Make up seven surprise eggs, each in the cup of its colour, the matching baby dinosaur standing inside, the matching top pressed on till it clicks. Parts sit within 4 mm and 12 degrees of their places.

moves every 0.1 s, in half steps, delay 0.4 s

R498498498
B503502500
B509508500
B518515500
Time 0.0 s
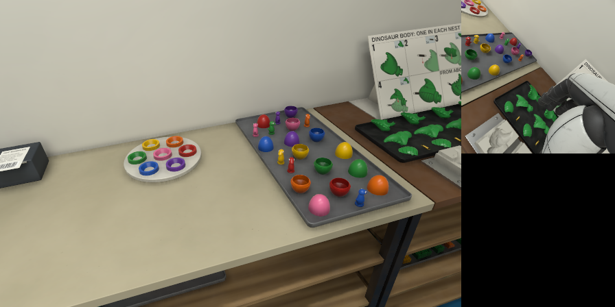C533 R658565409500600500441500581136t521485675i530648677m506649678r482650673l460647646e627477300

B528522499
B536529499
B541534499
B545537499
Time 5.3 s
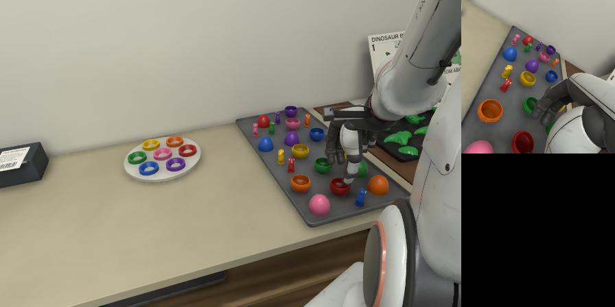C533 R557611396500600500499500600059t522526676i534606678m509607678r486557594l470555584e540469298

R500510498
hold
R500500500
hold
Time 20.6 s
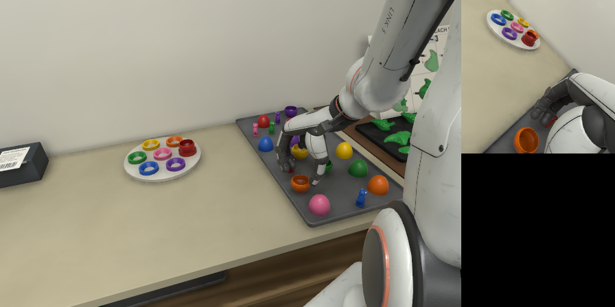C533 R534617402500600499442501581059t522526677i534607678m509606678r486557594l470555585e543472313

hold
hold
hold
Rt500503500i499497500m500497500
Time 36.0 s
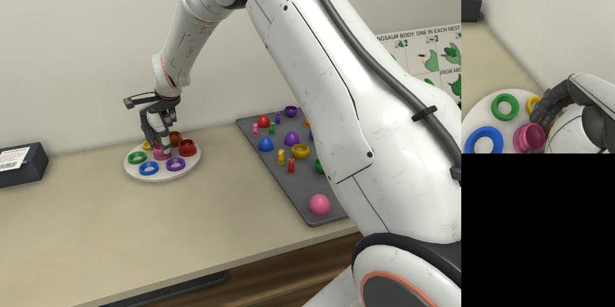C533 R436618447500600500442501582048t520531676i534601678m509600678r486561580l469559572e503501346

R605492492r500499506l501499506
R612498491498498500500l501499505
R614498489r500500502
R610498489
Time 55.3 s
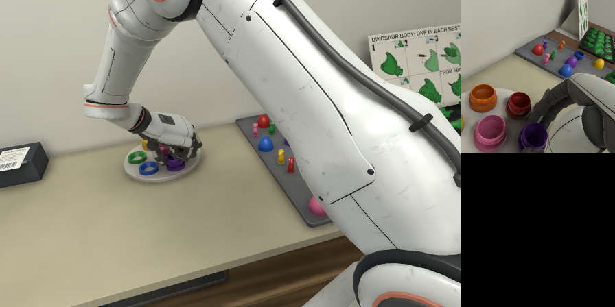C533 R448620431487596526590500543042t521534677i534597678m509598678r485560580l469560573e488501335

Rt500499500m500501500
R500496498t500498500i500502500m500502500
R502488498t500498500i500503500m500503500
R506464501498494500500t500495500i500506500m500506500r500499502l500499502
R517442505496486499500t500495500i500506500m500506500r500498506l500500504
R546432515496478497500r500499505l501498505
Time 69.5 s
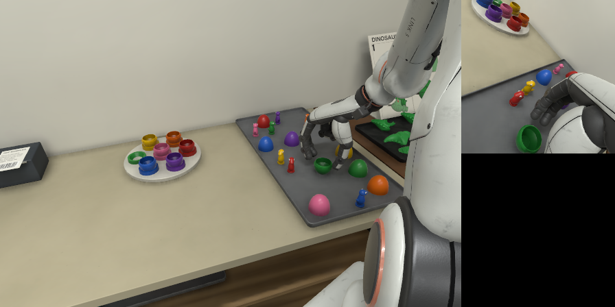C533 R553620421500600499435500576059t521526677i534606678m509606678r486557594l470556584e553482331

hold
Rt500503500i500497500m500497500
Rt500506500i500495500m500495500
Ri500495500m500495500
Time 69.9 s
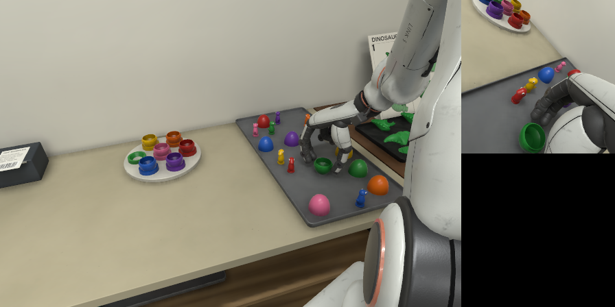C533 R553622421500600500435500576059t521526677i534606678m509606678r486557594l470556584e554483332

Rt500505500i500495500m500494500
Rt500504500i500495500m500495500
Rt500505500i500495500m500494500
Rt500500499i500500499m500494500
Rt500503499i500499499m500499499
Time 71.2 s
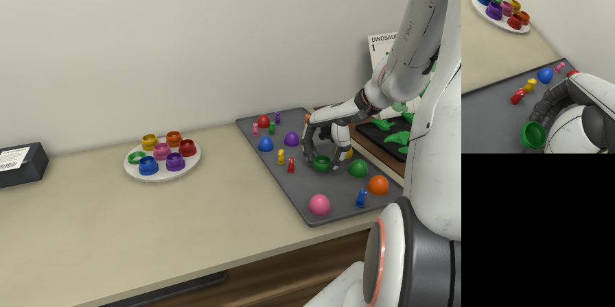C533 R553620421500600500435500576041t521535677i534598678m509597678r486557590l470556581e553482331

hold
Rr499501497l500501497
hold
hold
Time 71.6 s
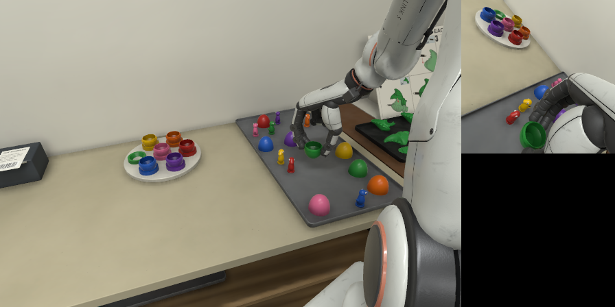C533 R544609422501600500431501573041t521534677i534597678m509596678r486557585l470557577e548478325

Rr500502499l500501499
hold
R500500500
Rt500511498m500495499r500502499
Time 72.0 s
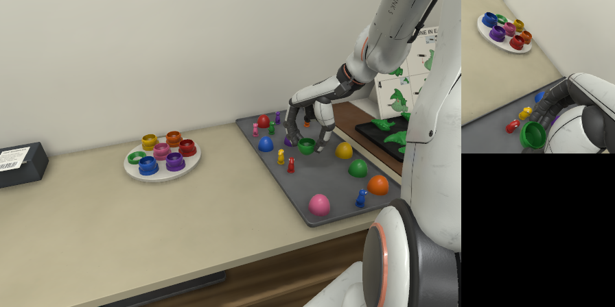C533 R542607423500600499431501572041t521534677i534598678m509596678r486558581l469558573e547478325

hold
hold
R465494503502496500500
R429490509502492500500
R404490512500490498500
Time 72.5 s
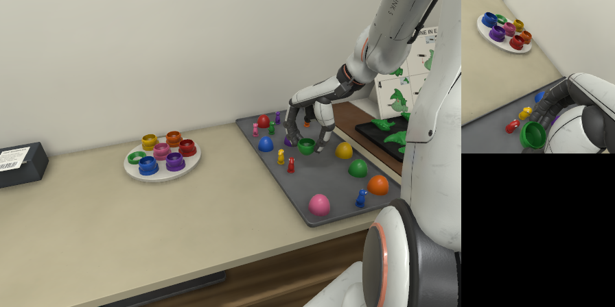C533 R542608423500600499431501572041t521535677i534598678m509596678r486561580l469559572e547478325

R397494515500490500500
R393498518500488500500
R390498520502488502500
R390496520502490502500
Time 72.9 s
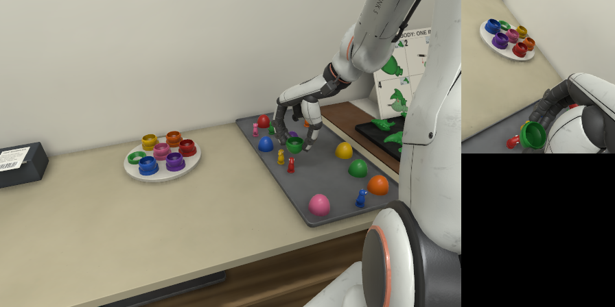C533 R531606425500600500428500569041t521535677i534598678m509596678r486561579l469559572e545478325

R393496518502490502500
R393498516502488502500
R389498515502488502500
R391498516502490502500
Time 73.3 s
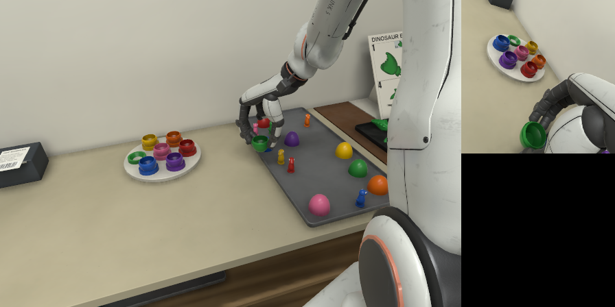C533 R508606429501600499422501563041t521535677i534598678m509596678r486561579l469559572e537479329

R393498516502490502500
R393496518502488502500
R394492520504488503500
R395492518504490503500
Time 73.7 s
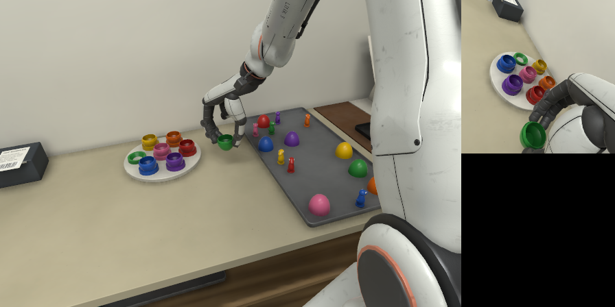C533 R484606432501600499417502556041t521535677i534598678m509596678r486561579l469559572e529482334

R393492518502490502500
R391494518502488502500
R395496518502490502500
R395502518501490504500t502510498
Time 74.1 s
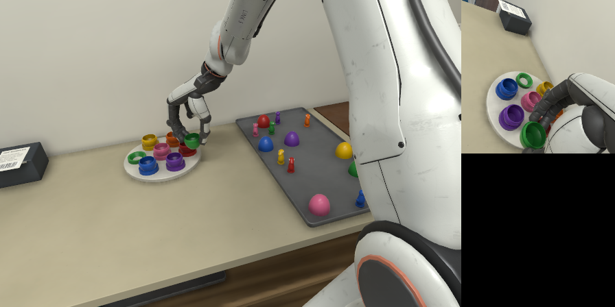C533 R461606436501600499413502549041t521535677i534597678m509596678r486561579l469559572e520488339

R397512519501490504500
R402530520502490502500
R417546517504490503500
R453554509
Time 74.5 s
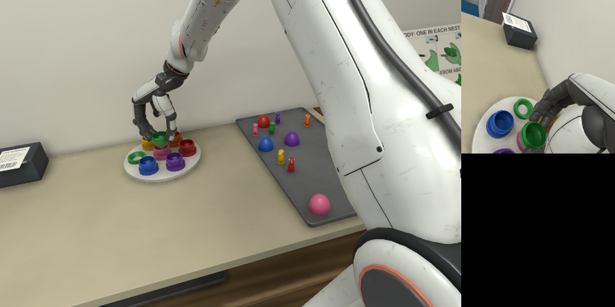C533 R436605440502600499409502541041t521535677i534597678m509596678r486561579l469559572e509497345

R487550504503498505500
R502534500
R504516501
R502504500
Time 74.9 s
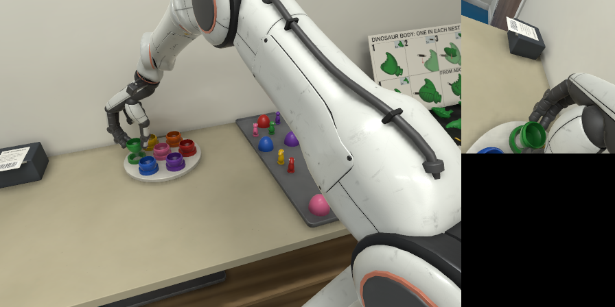C533 R417614444502600499406502534041t522534677i534597678m509596678r486561579l469559572e498512353

hold
R502502498
hold
Rt500508499i500496499m500497499
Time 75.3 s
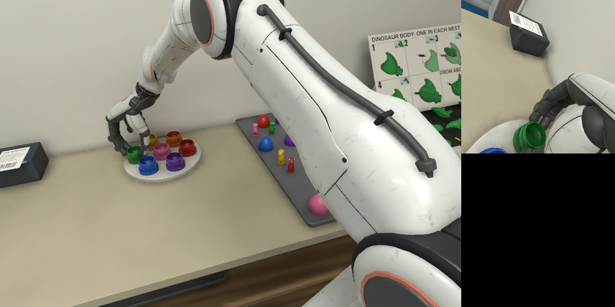C533 R416620444500600500406500534041t522534677i534597678m509596678r486561579l469559572e497516354

Rt500503500i500499500m500499500
Rt500499500i500501500m500501500
Ri500502500
R500498498t501498500i500502500m500502500
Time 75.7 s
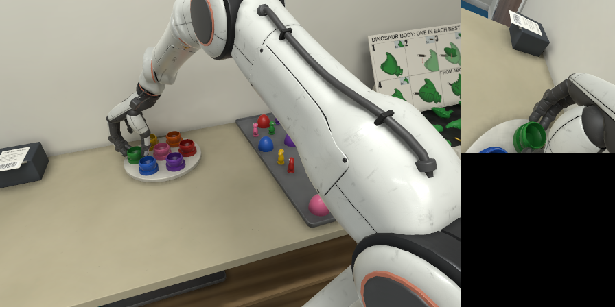C533 R416620444500600500406500534041t522534677i534597678m509596678r486561579l469559572e497516355

R500494498t500498500i500503500m500503500
R502486498t500495500i500505500m500507500r500499502l500499502
R504464499t500495500i500507500m500508500r500500505
R506440499r500499506l501497507
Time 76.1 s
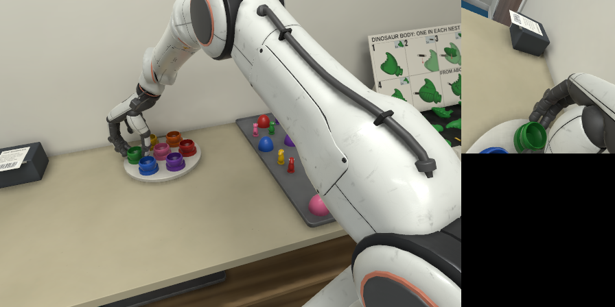C533 R416620444500600500406500534044t521532677i534598678m509597678r486561579l469559572e497516355

R521418496t500499500r500495506l501499504
R541418489r500496506l501498507
R564452486r500499507l501499506
R576490486l501498504
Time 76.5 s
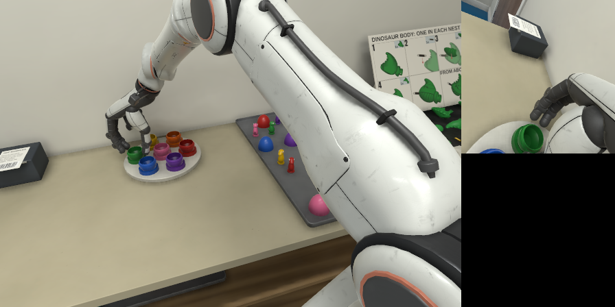C533 R416615444500600500406500534057t521527677i534605678m509605678r486561583l469558574e497515354

R553506490r500500503l500500502
R519502496r500500501l500500501
R503500496
hold
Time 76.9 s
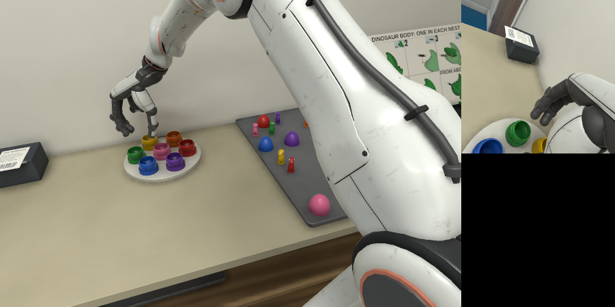C533 R427603442500600501406499534059t521527677i534607678m509606678r486557592l470556583e503504349

hold
hold
R502498498
hold
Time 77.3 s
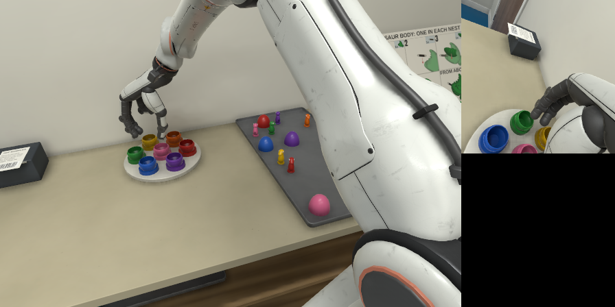C533 R431603441500600500406500534059t521526677i534607678m509606678r486557594l470555584e506501348

hold
Rt500499500i499502501m500499499
R502498498t500490501i497512502m499486493
Rt500476502i494524502m498468471
Rt500467500i491533498m499460445
Rt501475498i492522497m501474441
Rt500483496i494515496m502492465
Rm501499486
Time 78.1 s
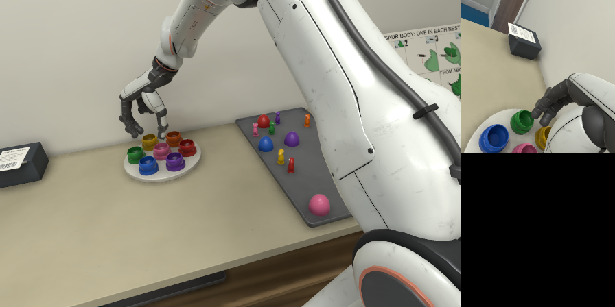C533 R431603441500600500406500534061t521524677i533611679m509602676r486557594l470555584e506501348

Rt500495499m500500496
hold
hold
hold
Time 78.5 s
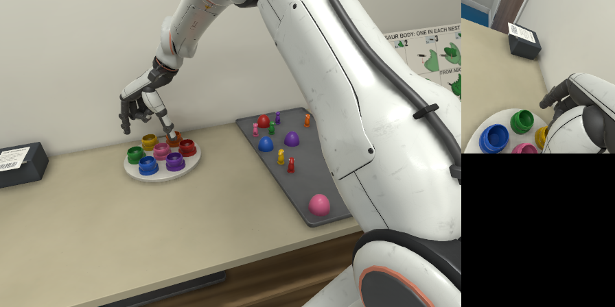C533 R431603441500600500406500534092t521489676i523644677m509562610r486557594l470555584e506501348

R530494494t500509501i500489502
R562490485t500515501i500483502
R587490482t500514501i500484501
R599494480t500512500i500488500
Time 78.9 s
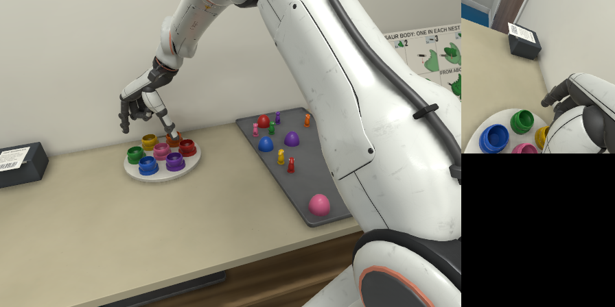C533 R431603441500600500406500534099t521484675i521648676m509562606r486557594l470555584e506501348

R602498479t500513500i500488500
R604496477t500513500i500487500
R602494479t500512500i500488500
R602494479t500510500i500488500
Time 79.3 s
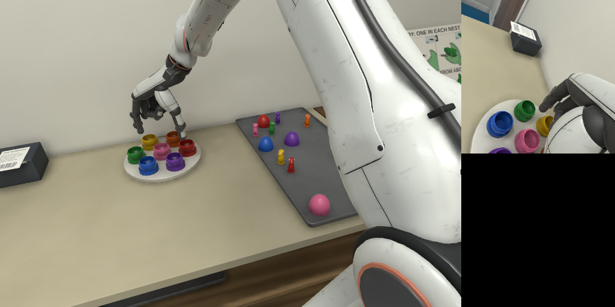C533 R442602439500600501406499534076t522499677i522631678m509562606r486557594l470555584e512495345

R600498478t500510500i500488500
R602500479t500510500i500488500
R601500483t500510500i500488500
R601502483t500510500i500490500
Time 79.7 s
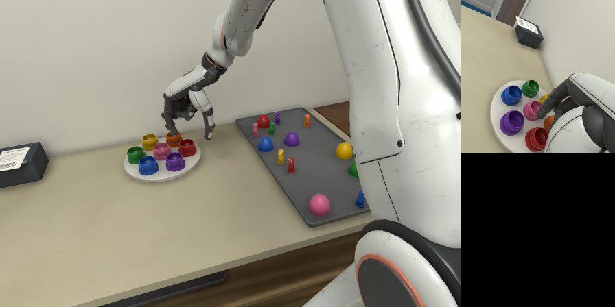C533 R465601435499600501406499534053t522514677i522615678m509562606r486557594l470555584e522488340

R601502481t500510500i500495500
R601502481t500500499
R603502481t500503499i500493499m500500498r500500498l501500499
R599506480t500504500i500498500m500501500r499500500l501500500
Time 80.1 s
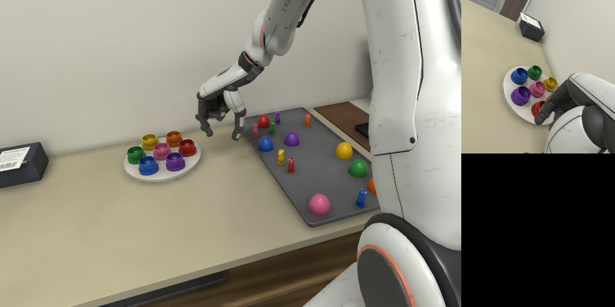C533 R487601431499600501406499534032t522527677i522600678m509562606r486557594l470555584e531484336

R599514480t500503501m500500501r500500501
R593524481t499503500i499502500m500500501r500500501l500500501
R574540484t500501500i500498500
R551550489t500505499i500494499m500500497r500500497l500501498
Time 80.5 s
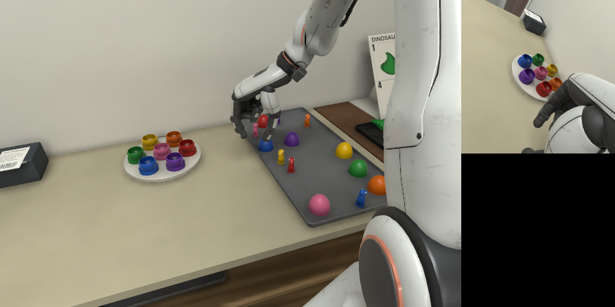C533 R509602428499600501406499534023t522533676i522594678m509562605r486557593l470555584e539482334

R525536495t500501500i500499500m499500500r499500500l501500500
R507510497t500501500i499503500m500500501r500500501l500500501
hold
hold
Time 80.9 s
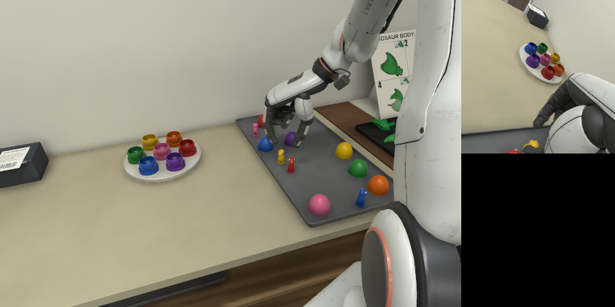C533 R528607424499600501406499534018t521538676i522593678m509562605r486557594l470555585e546483335

hold
hold
R501510494
R502520492
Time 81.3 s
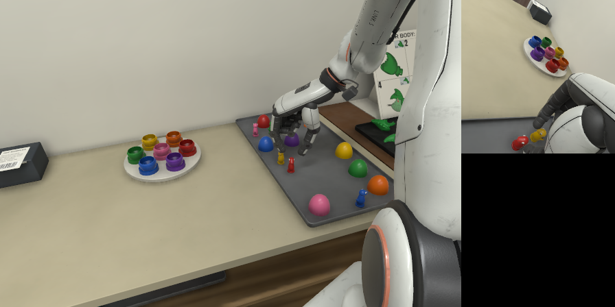C533 R531612424500600500406500534016t521540676i522593678m509562605r486557594l469555585e547485337

R502524492
R501520496
R499516496
R498510498
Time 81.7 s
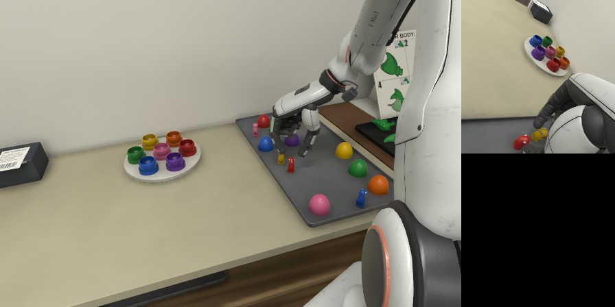C533 R531614423500600500406500534016t521540676i521593678m509562605r486557594l469555585e547485337

R500504498
R500500498
hold
hold
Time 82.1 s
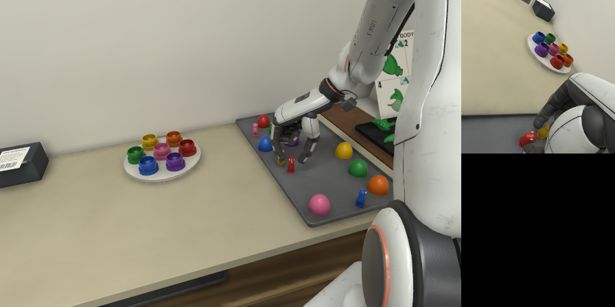C533 R531618423500600500406500534016t521540676i521593678m509562605r486557594l469555585e548486339

hold
hold
R498498498
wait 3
Rt500504500i500496500
hold
Rt500504500i500495500
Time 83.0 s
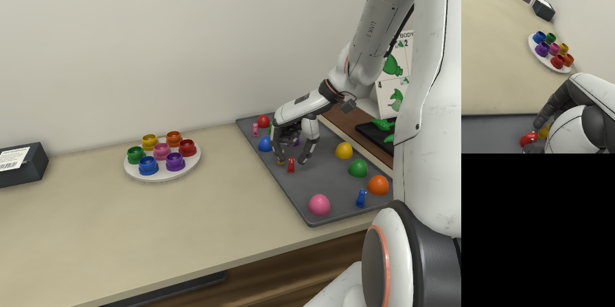C533 R531618423500600500406500534016t521540676i521593678m509562605r486557594l469555585e548487339

Rt500503500i501495500
Rt500503500i501495500
Rt500503500i501495500
Rt500503500i500495500
Rt500503500i500495500
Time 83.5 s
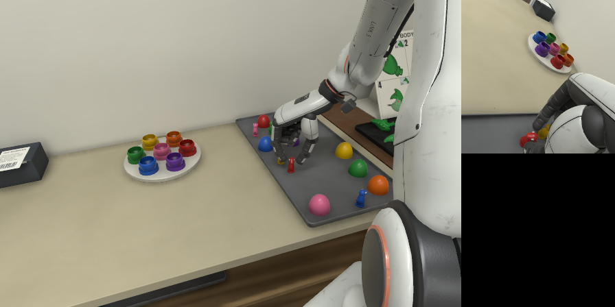C533 R531618423500600500406500534010t522544676i522588678m509562605r486557594l469555585e548487339

Rt499504500i500495500
Rt500501499i501498499r500500499l501500499
Rt500504499i501496498m500500496r500500496l501501496
Rm500499495
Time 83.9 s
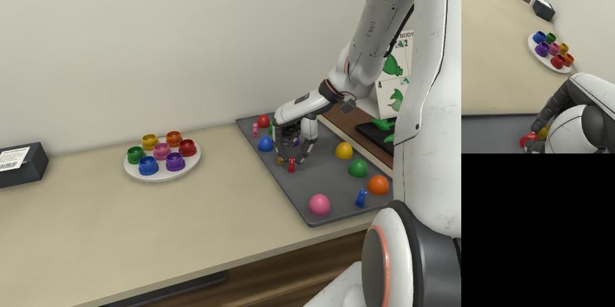C533 R531618423500600500406500534003t522548676i523582678m509562605r486557594l469555585e548487339

Rt500506499i500495499m500500495r500500496l501500496
Rm500500495r500500496l500500497
Rt501505499m500500496r500500496l500501497
Rm500500496r500501497l500501497
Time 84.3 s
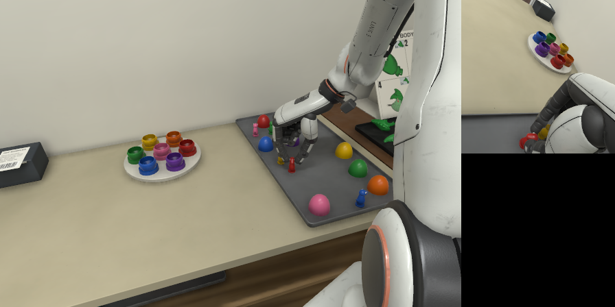C533 R531618423500600500406500534002t521548676i523580678m509562603r486557591l470556582e548487339

Rm500501497r499501497
R498496498
R498486498r499502498
R498468498
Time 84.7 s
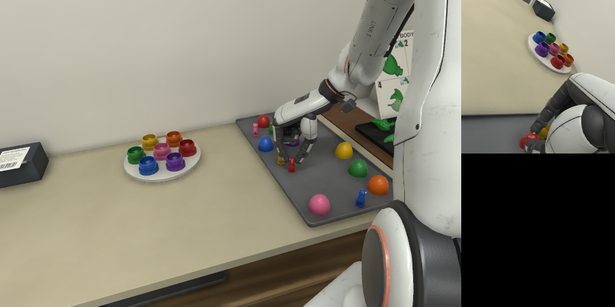C533 R531618423500600500406500534001t521549677i523580678m509562597r486557586l470557578e548487339

R498446500
R489426504500502500500
R471410513498504500500
R469424512498504500500
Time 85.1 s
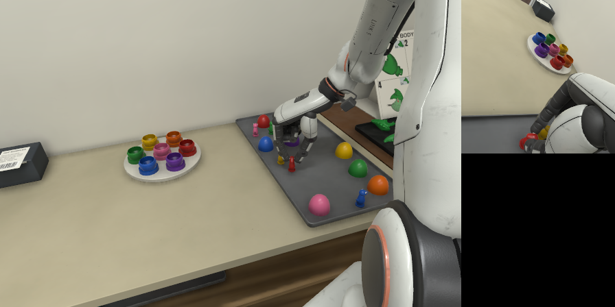C533 R531616423500600500406500534001t522549677i523580678m509563595r486559584l469557577e548486339

R482464507
R496492499
hold
hold
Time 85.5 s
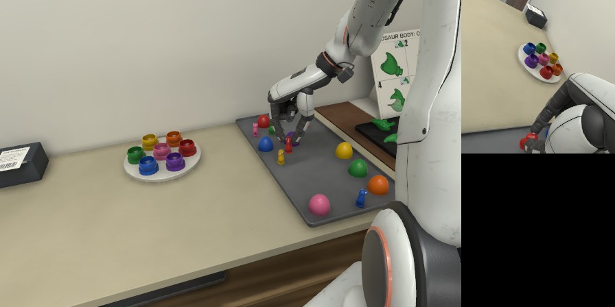C533 R527600425500600500407500536001t522549677i523580678m509563595r485559584l469557576e545481332

R472490509500502500500
R443480520500504500500
R420482525500504500500
R409488529502504500500
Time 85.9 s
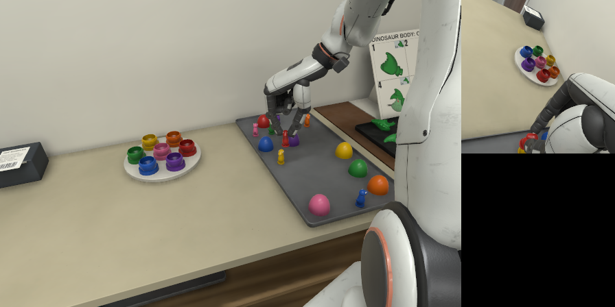C533 R526598425500600500407500536001t522549677i523580678m509563595r485559584l469557576e544480330

R400494534502506500500
R403496536502506500500
R406496535502504500500
R408496533504504501500
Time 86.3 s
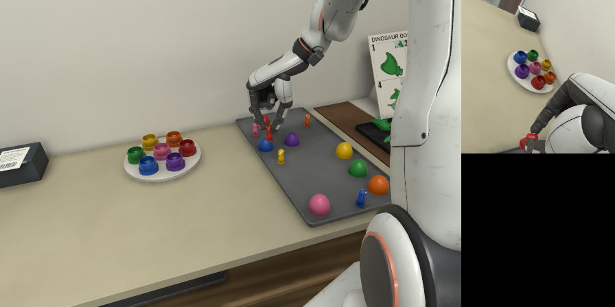C533 R513595429500600499408501538001t522549677i523580678m509563595r485559584l469557576e540480331

R404496532504506503500
R404498532504506503500
R404502534504506503500
R406508535504506503500
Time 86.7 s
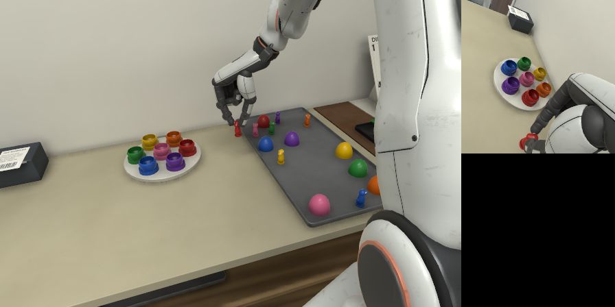C533 R492595437501600498409502542001t522549677i523580678m509563595r485559584l469557576e533483336

R412518534
R417532531504504501500
R441552521504506501500
R465568512
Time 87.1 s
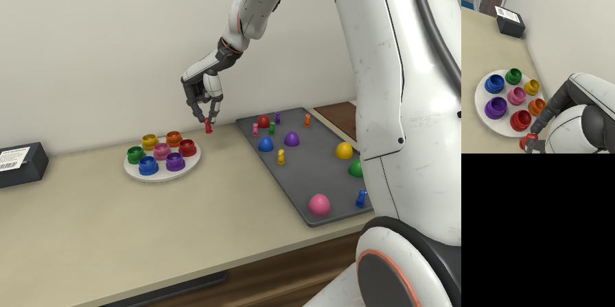C533 R471595445501600498411501546001t522549677i523580678m509563595r485559584l469557576e524488341

R487566504504502503500
R498552502
R502530498
R502514498
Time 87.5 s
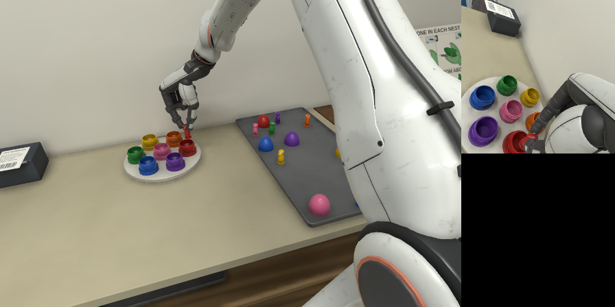C533 R455604450502600499413502549001t522549677i523580678m509563595r485559584l469557576e516497348

R500502498
R500500498
hold
hold
